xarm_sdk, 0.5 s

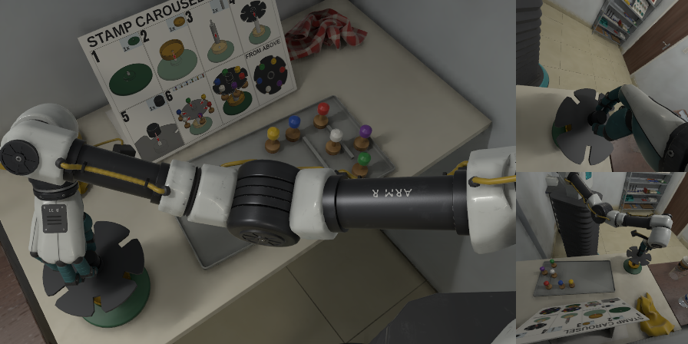R 572 -265 166, 0 0 -100, -1 100 0, 24, tips 15 27 125, 24 65 126, 6 66 126, -10 40 66, -22 40 59. Base. Camera 322 15 885, -3 -52 -85, -100 3 2
arm.set_servo_cartesian([572.4, -264.6, 166.3, -179.8, -0.1, -179.7])
arm.set_gripper_position(209)
arm.move_thumb(15.0, 27.0, 125.3)
arm.move_index(23.7, 65.3, 125.7)
arm.move_middle(5.9, 65.8, 125.7)
arm.move_ring(-10.3, 40.0, 66.0)
arm.move_little(-21.9, 39.6, 59.1)
base.move(0.0, 0.0, 0.0)

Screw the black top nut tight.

arm.set_servo_cartesian([572.3, -264.7, 166.8, -179.8, -0.1, -197.4])
arm.set_gripper_position(58)
arm.move_thumb(17.0, 46.2, 119.2)
arm.move_index(22.6, 58.7, 123.2)
arm.move_middle(6.2, 59.6, 122.1)
arm.move_ring(-10.3, 40.0, 61.4)
arm.move_little(-20.3, 39.6, 55.6)
